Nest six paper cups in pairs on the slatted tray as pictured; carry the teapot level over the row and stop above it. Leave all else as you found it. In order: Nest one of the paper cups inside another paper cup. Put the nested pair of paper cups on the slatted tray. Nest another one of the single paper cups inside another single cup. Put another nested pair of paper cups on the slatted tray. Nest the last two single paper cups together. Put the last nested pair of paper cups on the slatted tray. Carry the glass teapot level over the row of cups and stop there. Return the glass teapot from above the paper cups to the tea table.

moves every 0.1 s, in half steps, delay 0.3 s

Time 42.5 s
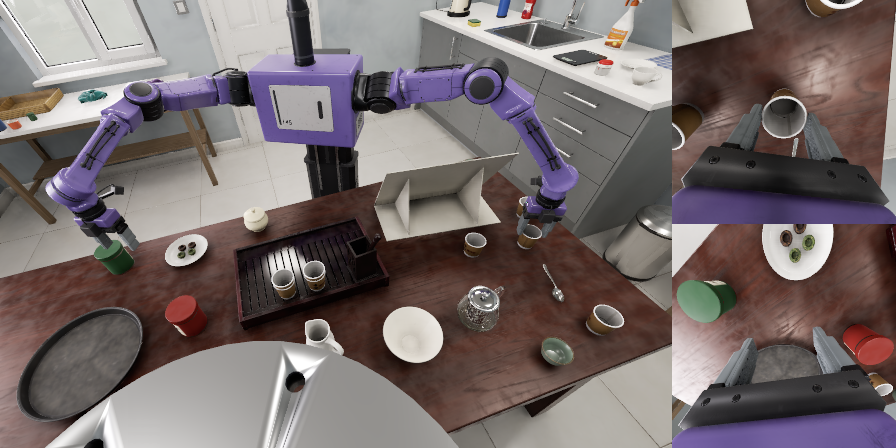C545 R331661399500600501599500488078e349589480 L643695421499600499598501479060e588582453

L426386497500516500500e423392494
L396414494500516500500e413398492
L373454489502516501500
L363484485501516502500
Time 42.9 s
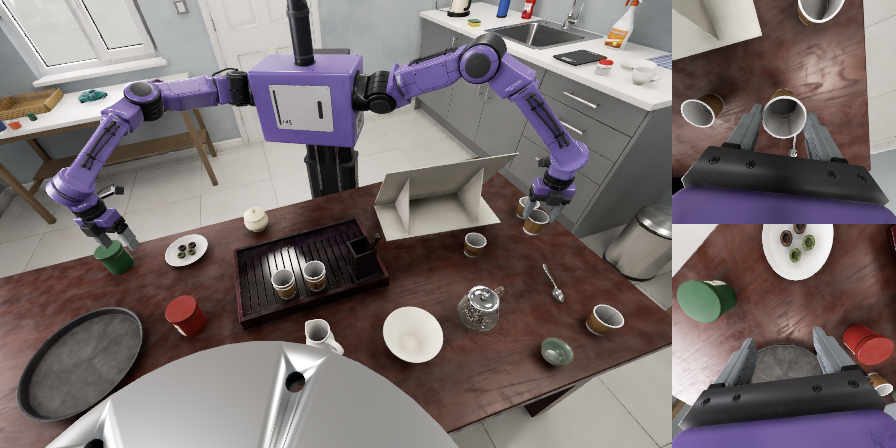C545 R331661399500600501599500488078e349589480 L641676421500600499597500474059e582568454

L360502482501516502500
L364512483501516502500
L381536488502516501500
L407560492501514502500
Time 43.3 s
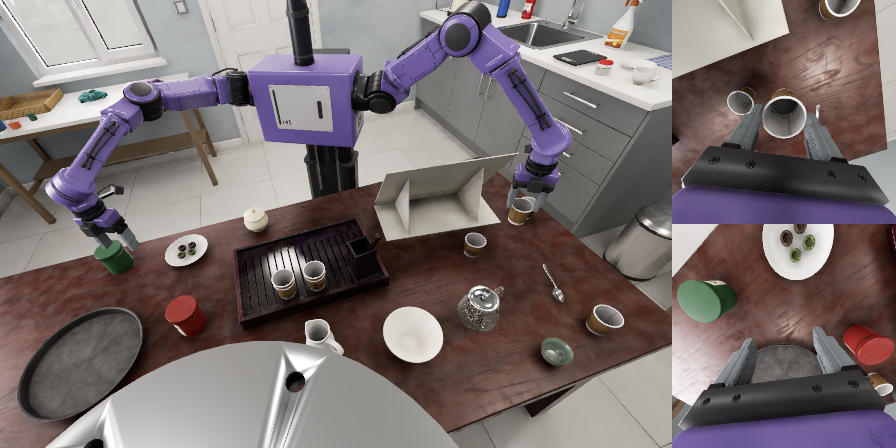C545 R331661399500600501599500488078e349589480 L622665420500600499594499465059e568552452

L441570495499510502500
L470562496499508502500
L488540497
hold
